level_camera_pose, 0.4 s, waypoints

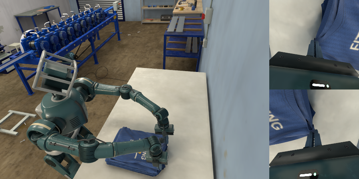R 74 916 533, 15 99 0, 95 -14 -27, 4. L 137 919 704, 13 98 -18, -95 18 27, 2. Base. Camera 1817, -4 58 81, 100 7 0
R518729383515599500595486473004 L534730426513598482405518527002 B500500500

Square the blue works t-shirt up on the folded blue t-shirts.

R520730382516599500595484473000 L537731425516597481406520526003
